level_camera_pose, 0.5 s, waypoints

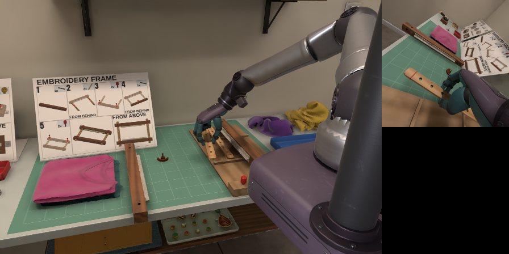R 67 454 915, 0 100 0, -100 0 -9, 19, tips 15 29 124, 23 63 125, 6 63 125, -10 43 56, -22 42 51. Base. Camera 538, 1 40 92, 100 -2 0
R517613479500600500400500491019t500500500i500500500m500500500r500500500l500500500 B500500500

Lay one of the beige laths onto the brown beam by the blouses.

R509614448498600495416501554004t502521493i498488496m500489495
